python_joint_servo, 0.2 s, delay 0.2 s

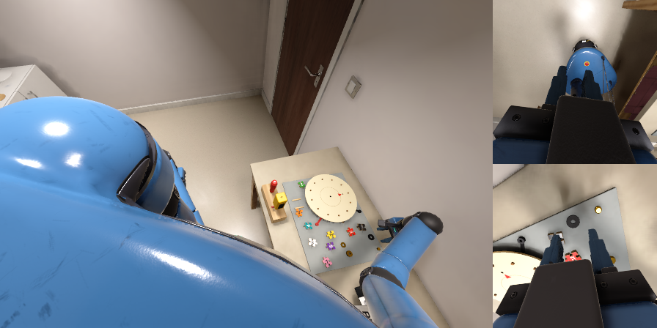R joints 24 23 64 0 -87 37, 526 -418 95, 0 0 -100, -88 -48 0, 41. L joints 61 -9 122 0 -113 -21, 220 467 195, 0 0 -100, 64 -77 0, 26. Torso joints 828. Base. Camera 89 33 938, 45 27 -85, 52 -86 0
right.servo_j([0.424, 0.397, 1.125, 0.000, -1.523, 0.644])
right.gripper.move(0.041)
left.servo_j([1.065, -0.151, 2.123, 0.000, -1.972, -0.367])
left.gripper.move(0.026)
torso.move(0.828)
base.move(0.000, 0.000, 0.000)

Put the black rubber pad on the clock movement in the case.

right.servo_j([0.425, 0.400, 1.104, 0.002, -1.505, 0.642])
left.servo_j([1.062, -0.153, 2.126, -0.001, -1.973, -0.365])
